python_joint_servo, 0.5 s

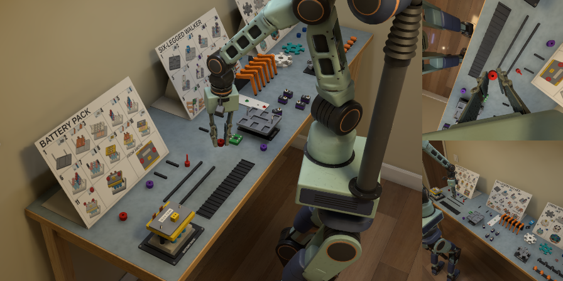R joints -48 15 -55 132 18 41 -137, 365 -16 149, 0 -1 -100, 89 45 -1, 23. Torso joints 405. Base. Camera 46 1272 1173, 21 -76 -61, -96 -27 1
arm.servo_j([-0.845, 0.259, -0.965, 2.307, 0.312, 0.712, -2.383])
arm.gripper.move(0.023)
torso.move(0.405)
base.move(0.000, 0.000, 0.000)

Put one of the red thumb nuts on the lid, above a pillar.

arm.servo_j([-0.981, 0.331, -0.789, 2.158, 0.337, 0.776, -2.455])
arm.gripper.move(0.013)
torso.move(0.404)
